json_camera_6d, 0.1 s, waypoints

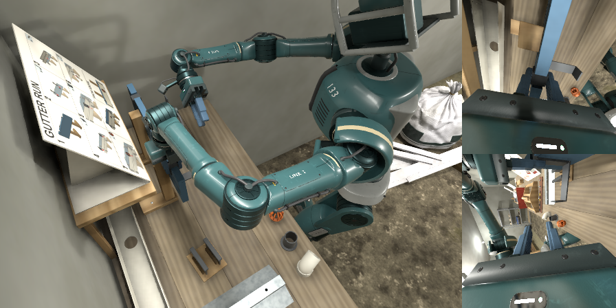R -86 -104 999, 35 92 -18, -36 31 88, 30. L -169 37 949, -1 60 80, 88 -38 29, 28. Base. Camera 1043, 0 -59 -80
{"right": {"position": [-0.086, -0.104, 0.999], "rotation": [-0.864, 0.246, -0.439, -0.357, 0.315, 0.880], "gripper": 0.030}, "left": {"position": [-0.169, 0.037, 0.949], "rotation": [-0.482, -0.707, 0.518, 0.876, -0.382, 0.293], "gripper": 0.028}, "base": [0.000, 0.000, 0.000]}

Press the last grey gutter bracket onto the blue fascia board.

{"right": {"position": [-0.087, -0.103, 0.999], "rotation": [-0.864, 0.248, -0.437, -0.355, 0.314, 0.880], "gripper": 0.030}, "left": {"position": [-0.169, 0.036, 0.947], "rotation": [-0.481, -0.714, 0.509, 0.877, -0.378, 0.298], "gripper": 0.000}, "base": [0.000, 0.000, -0.001]}
